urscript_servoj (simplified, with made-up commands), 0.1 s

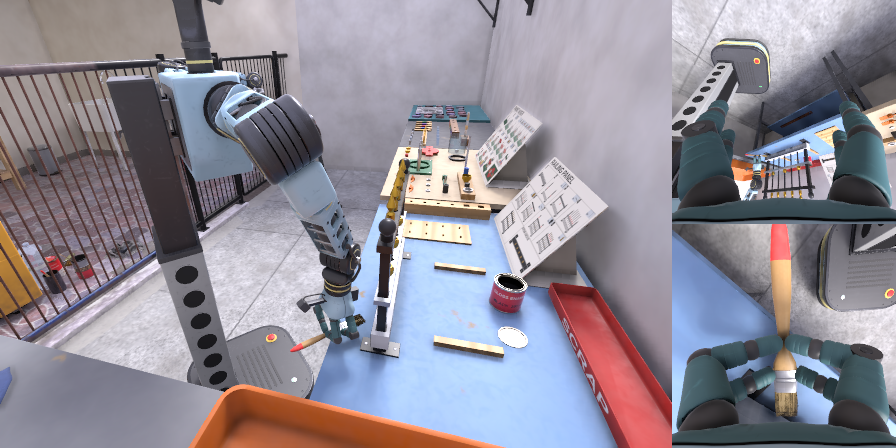R joints 51 101 -116 118 60 -36 -55, 148 -437 27, -11 1 -99, 6 100 1, 1, tips 19 -9 107, 19 9 108, -19 18 108, -19 -16 108. L joints 53 107 -60 107 -60 81 1, 340 438 304, 1 -38 -93, 100 3 0, 112, tips 18 66 131, 19 -66 131, -19 -66 131, -19 66 131. Torso joints 758. Base. Camera -113 -924 618, 44 77 -47, 86 -51 -3
right: servoj([0.8840, 1.7612, -2.0296, 2.0658, 1.0390, -0.6370, -0.9665])
right: rq_move(253)
right: set_thumb([0.019, -0.009, 0.107])
right: set_index([0.019, 0.009, 0.108])
right: set_middle([-0.019, 0.018, 0.108])
right: set_ring([-0.019, -0.016, 0.108])
left: servoj([0.9271, 1.8593, -1.0539, 1.8639, -1.0423, 1.4058, 0.0099])
left: rq_move(0)
left: set_thumb([0.018, 0.066, 0.131])
left: set_index([0.019, -0.066, 0.131])
left: set_middle([-0.019, -0.066, 0.131])
left: set_ring([-0.019, 0.066, 0.131])
set_torso([0.758])
set_base([0.000, 0.000, 0.0000])

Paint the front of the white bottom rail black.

right: servoj([0.9331, 1.5846, -1.9637, 2.1120, 0.9900, -0.8022, -0.7484])
right: rq_move(255)
right: set_thumb([0.019, 0.000, 0.102])
right: set_index([0.019, -0.007, 0.091])
right: set_middle([-0.019, -0.001, 0.094])
right: set_ring([-0.019, 0.001, 0.094])
set_base([0.000, 0.000, -0.0002])
